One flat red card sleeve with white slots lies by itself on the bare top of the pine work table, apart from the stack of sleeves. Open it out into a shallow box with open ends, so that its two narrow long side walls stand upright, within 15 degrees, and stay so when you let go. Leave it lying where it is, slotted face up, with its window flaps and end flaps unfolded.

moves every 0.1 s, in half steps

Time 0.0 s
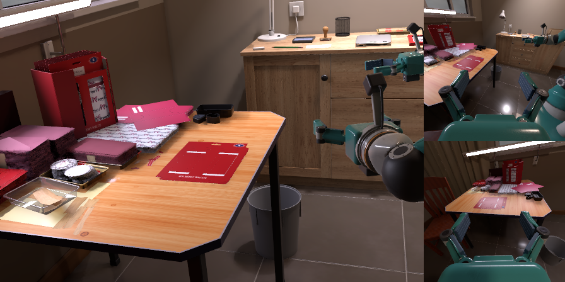C522 R600584566401507508509507599096e668541502 L552573439493507599600502507096e623545372

R500498500 L500498500
R494500501499500497500 L497502508
R483506504499498494500 L493506519500498500500
R469516509496498491500 L485516538
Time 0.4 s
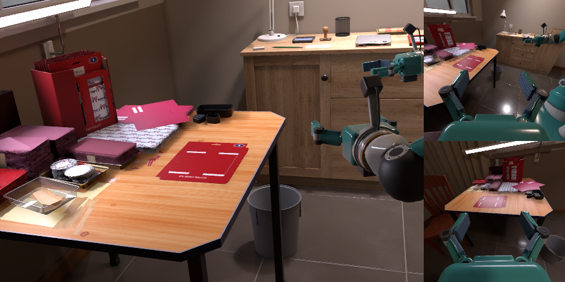C522 R597586567401510507508508599096e668541503 L551575442492507599600502508096e622545372

R454526513495498485481 L479526555497496501481
R440532516494496480500 L472534570496494500500
R432536518493496477466 L471540579496492500462
R428540521493498477500 L471544583496492500500
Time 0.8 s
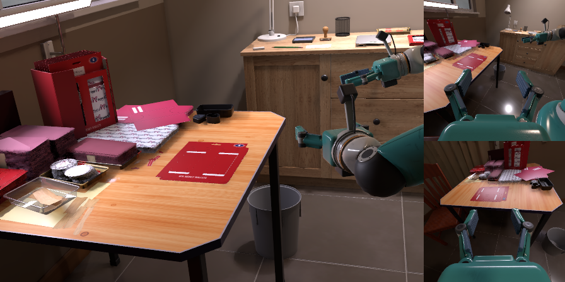C522 R584594571403525504507512599060e669543512 L545583458488510599599502512082e612545373

R428540521494500475471 L472546586496492500460
R430540522496500476500 L474548586496492500463
R430540522498500477467 L477548585494492498460
R428540521499502476500 L477548585492494497472
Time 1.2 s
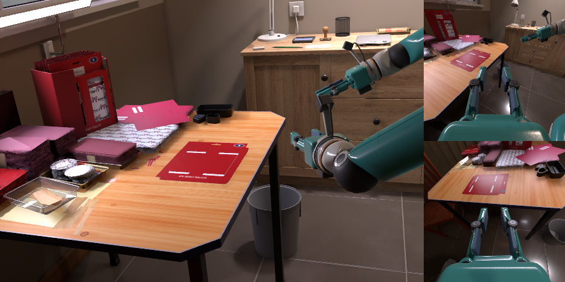C522 R568603575409542502508513599020e664546524 L539594477483514598599502517025e598547381

R428536521499504476473 L480550584492494497468
R427536522499504478500 L483552584494492498500
R427536522501504479500 L484552585492492497500
R425534521501504479500 L484554585492494497500
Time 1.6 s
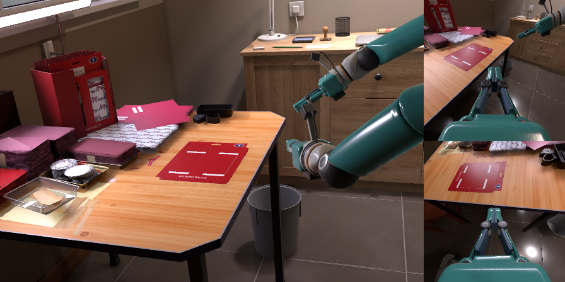C522 R552612580418557504513511599000e652550534 L536606496479520596598501521000e586550394

R425532521503504481500 L488554582492494497500
R423530520502506482500 L491556582490494496500
R424530519502506482500 L493556583490494496500
R424528516503506483500 L495558582489494498500
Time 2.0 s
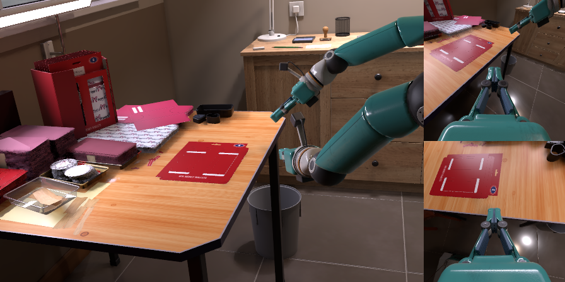C522 R535619584427568508517508598000e637557541 L534619514477527593597500524000e577556410

R422526515505506484500 L498558582488496497500
R420524514504506486500 L499558580488496497500
R420524514503506488500 L500560578489496498500
R428522509505504489500 L505556571489496498500
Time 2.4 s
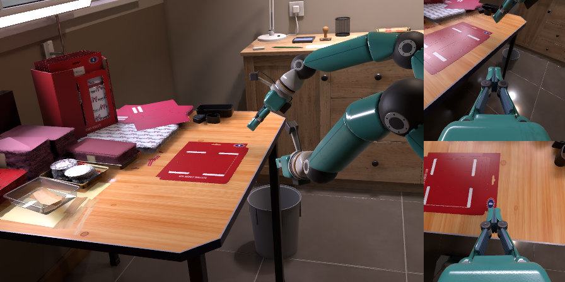C522 R519625587434574512521504598000e619568544 L534631529475535590596500526000e573564427

R439516506504504490500 L505546560492498497500
R455508504503504495500 L506532544494498498500
R467506503502502497500 L504522531496498500500
R483500501 L503510518
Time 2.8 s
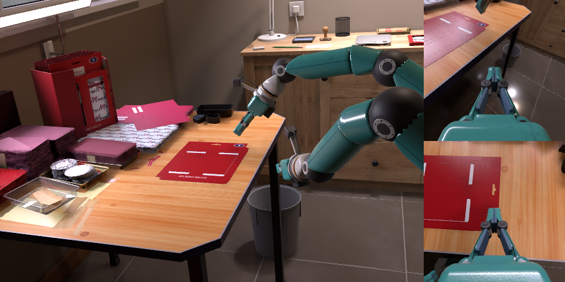C522 R508628588439578514524500597000e606578543 L535640540475540588596500528000e572570438

L501502506498500499500
hold
hold
hold
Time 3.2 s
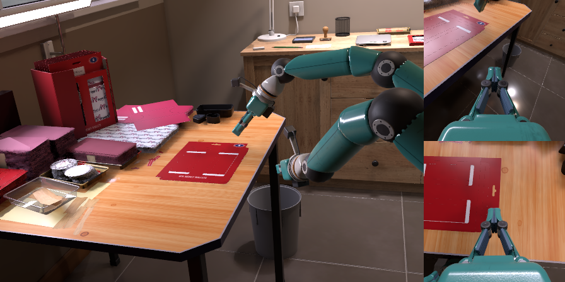C522 R508628588439578515524500597000e606579543 L535641540475541588596500528000e572571438

hold
hold
R501494498 L501492498
R501492498
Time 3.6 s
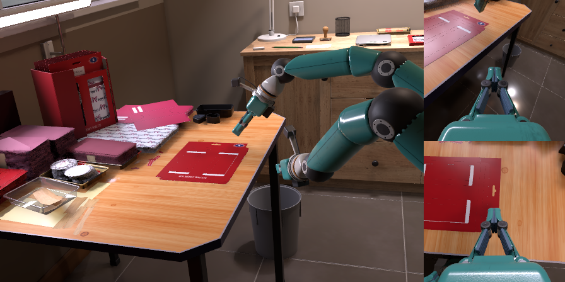C522 R508628588439578515524500597000e606579543 L534640540475541588596500528000e572571438

hold
hold
hold
R492512502 L498498506
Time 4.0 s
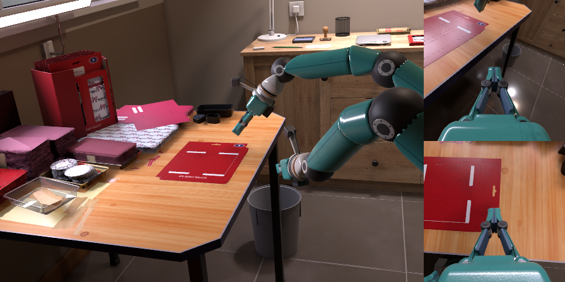C522 R508628588438577515524500597000e606579543 L534640540475541588596500528000e572570438

R482526505 L497500512
R482530505 L494504520
R491520504 L493504526
R497512501 L492504528
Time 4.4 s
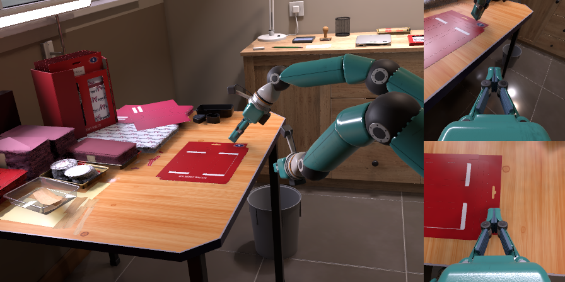C522 R505634589439578515523500597000e602584544 L533641544475541588596500528000e572573441

R500512500 L492506528
R501514498 L492506528
R504514498 L492504528
R509514494 L495502523
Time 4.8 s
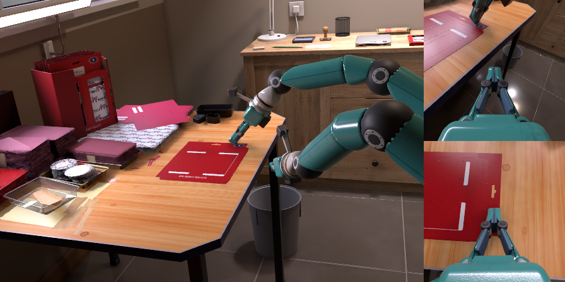C522 R505636589437576515524500597000e602584544 L531643551475541588596500528000e571578446

R519514486499496497500 L498500515
R534514476498490496500 L498500506
R545514467498486496500
R551516461495486492500 L500496500
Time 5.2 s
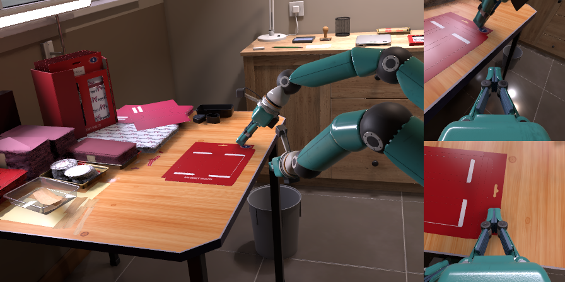C522 R511636585436576512517499599000e609577544 L531644552475541588596500528000e571580447

R550516463499486494500
R552516462499486494500
R550516463498486496500
R541516469495486492500
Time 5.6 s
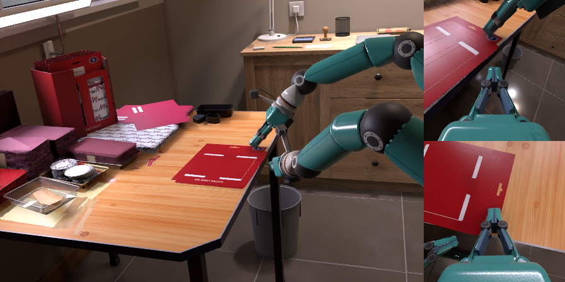C522 R520636579436576507509499600000e618569543 L531644552475541588596500528000e571580447

R526516478
R517516485496496495500
hold
hold
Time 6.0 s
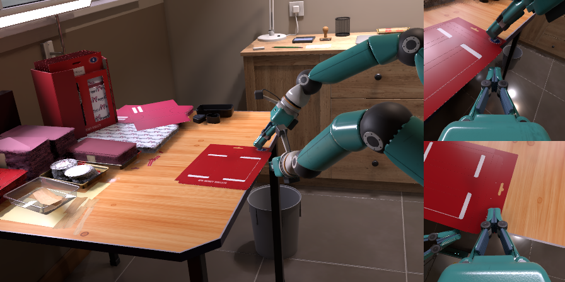C522 R523636576435576505506499600000e620566543 L531644552475541588596500528000e571580447

hold
hold
hold
L499498502
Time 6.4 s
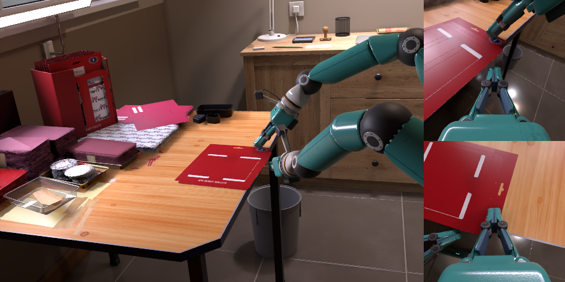C522 R523636576435576505506499600000e620566543 L531644552475541588596500528000e571580447

hold
hold
hold
R504524493 L494494506
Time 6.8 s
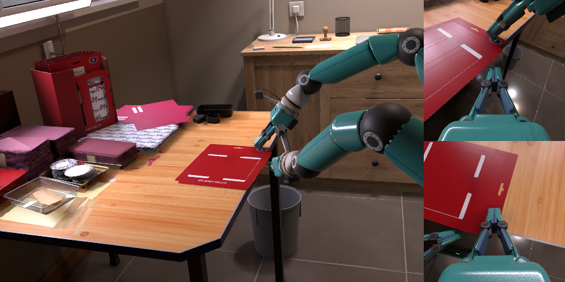C522 R523636576435576505506499600000e620566543 L531644553475541588596500528000e571580448

R504532493 L490488508
R504538493 L491486506
R504542493 L495486504
R504544493 L495480504
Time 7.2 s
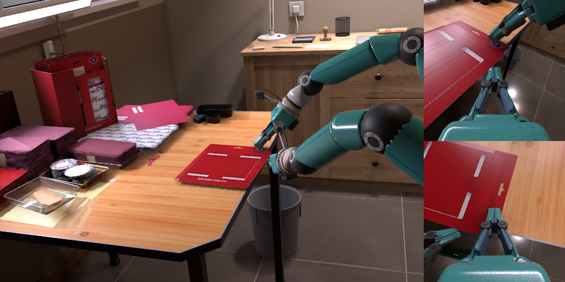C522 R523636576434575505506499600000e620566543 L530642553475541588596500528000e571580448

L495478504
L495482504
L494482506
L490484505
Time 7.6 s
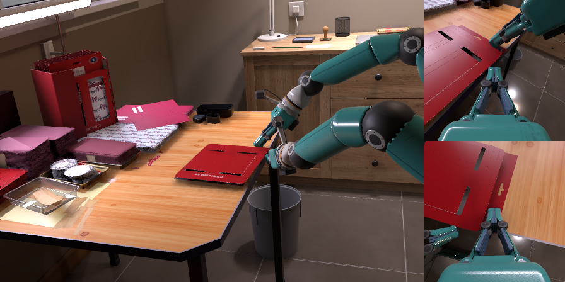C522 R523636576434575505506499600000e621566543 L529638554475541588596500528000e572579447

L487490506
L487500506
L487500506
L490502505
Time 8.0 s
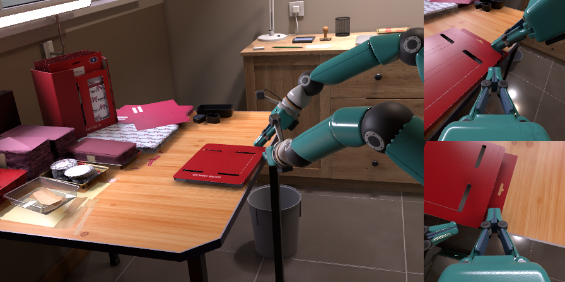C522 R523636576434575505506499600000e620566543 L527637555475541588596500527000e571580448

hold
L496502502500498500500
hold
hold
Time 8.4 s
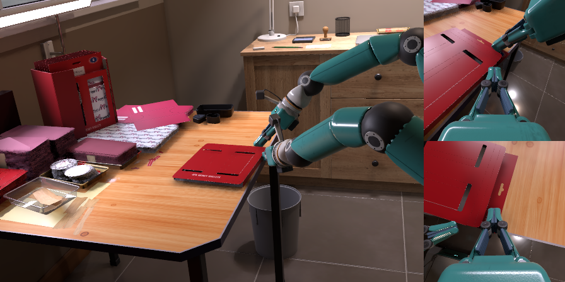C522 R523636576434575505507499600000e620566543 L527637555475540588596500528000e571580448

R504528493 L502498494
R503516495 L506490483
R498514499 L518480468
R490514505 L527472458500500500536
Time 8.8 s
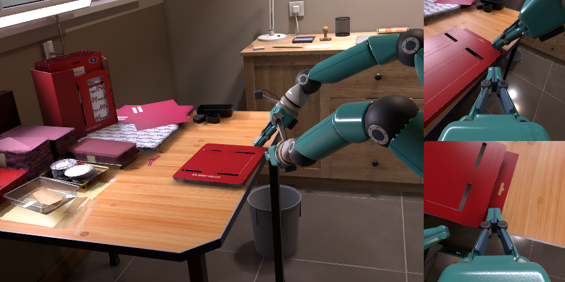C522 R523636576436577504506500600000e620567543 L529634549474540588596500528000e572576444

R473514516499498497500 L530468453
R460514527499498497500 L528470452498500499540
R456514532 L528470452498502499540
R455514533500498500500 L529472454498502499540
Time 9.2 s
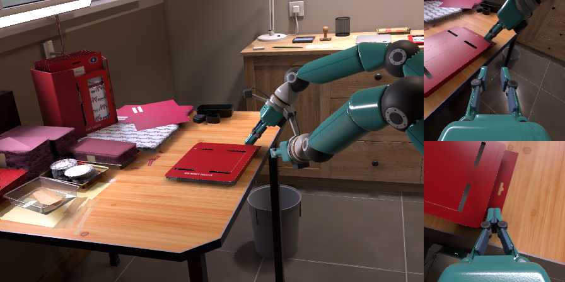C522 R515636582437578503505500600000e613574545 L535627538474540588596500528034e576565435

R454514532 L527474458500500500540
R457514530 L524476463500500500540
R465514525 L518482471498502499540
R475514517 L512488481498500499527
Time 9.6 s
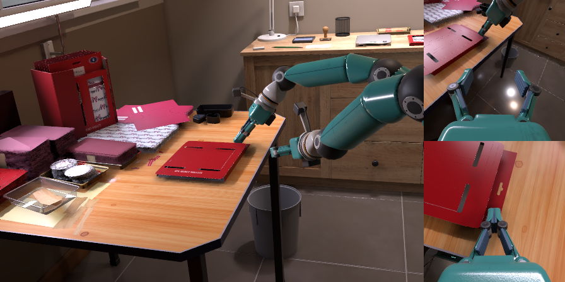C522 R507636588437578503504500600000e604585547 L540622531475541588596500528090e580558427

L505494492
R493514503
hold
hold
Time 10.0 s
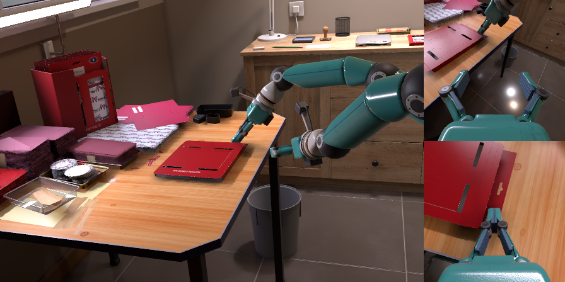C522 R507636588437577503504500600000e603587547 L540622530474541588596500528096e580557426

hold
hold
L497500501
L497502501
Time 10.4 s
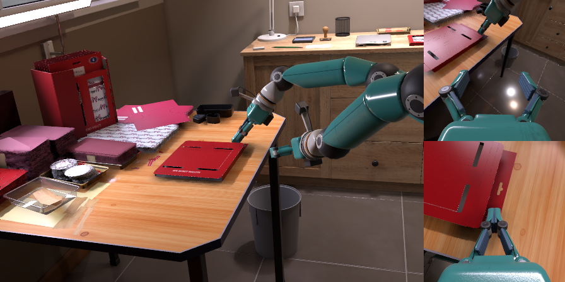C522 R506636588437577503504500600000e603587547 L540622530474541588596500528096e580557426

hold
hold
L499498502
hold
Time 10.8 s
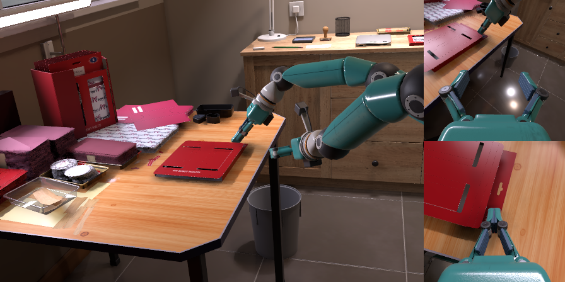C522 R506636588437577503504500600000e603587547 L540622530474541588596500528096e580558426

R497506501
R497494501
R500474500
R504452500
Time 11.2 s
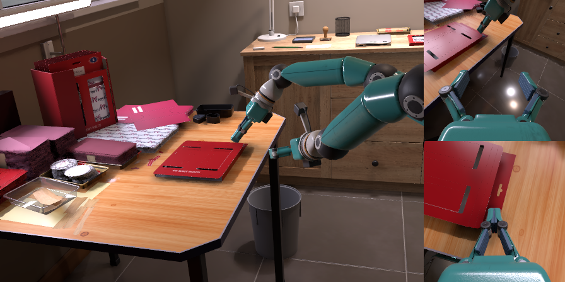C522 R506633588437578503504500600000e602587546 L540623530474541587596500528096e580558426

R517438499500500500538
R532434499
R549434498500500500540
R567440495500500500540
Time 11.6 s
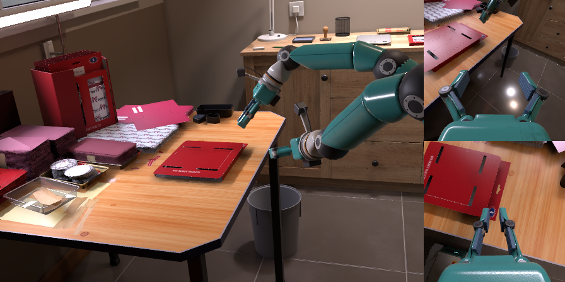C522 R514620588437578503504500600027e608579545 L540623530474541588596500528096e580558426

R576450496500500500540
R576460496500498500540
R566472497498498499540
R549482498498500499534
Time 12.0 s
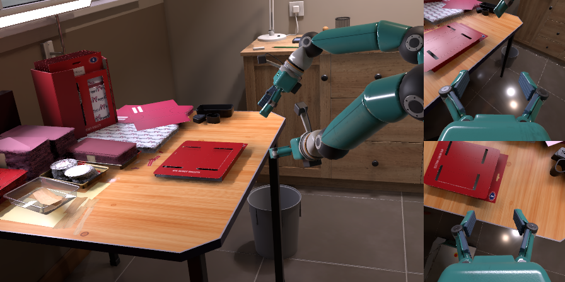C522 R529612587437577502504500600083e623566544 L540623530474541588596500528096e580558426

R529490499
R512494500
hold
hold
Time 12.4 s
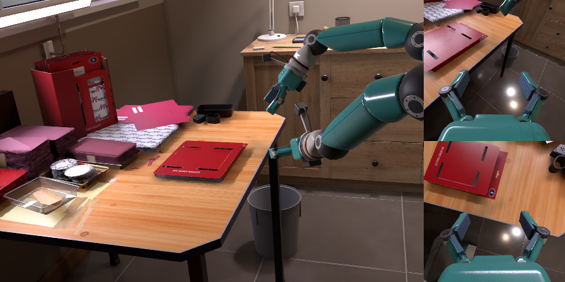C522 R532612587437578502504500600096e626563543 L540623530474541587596500528096e580558426

hold
hold
hold
hold
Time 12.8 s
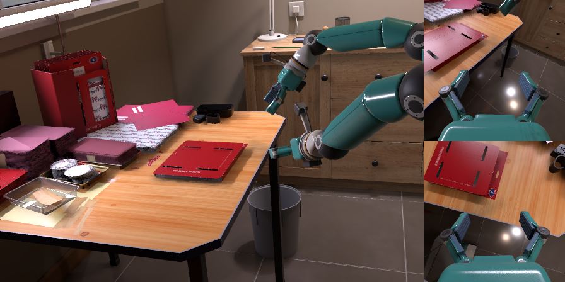C522 R531612587437578502504500600096e626563543 L540623530474541587596500528096e580558426

hold
hold
hold
hold
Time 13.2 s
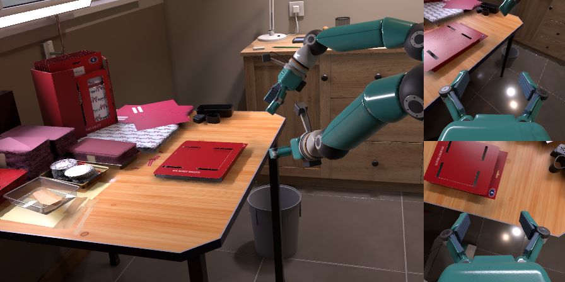C522 R531612587437578502504500600096e626564543 L540623530474541587596500528096e580558426

hold
hold
hold
hold
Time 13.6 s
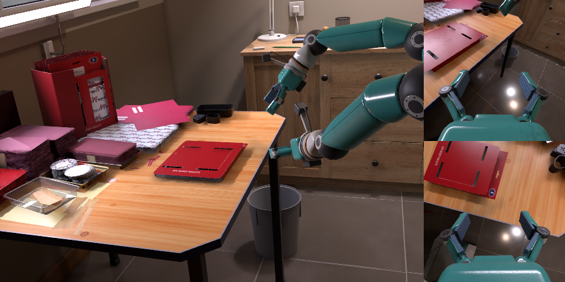C522 R531612587437578502504500600096e626564543 L540623530474541587596500528096e580558426

done
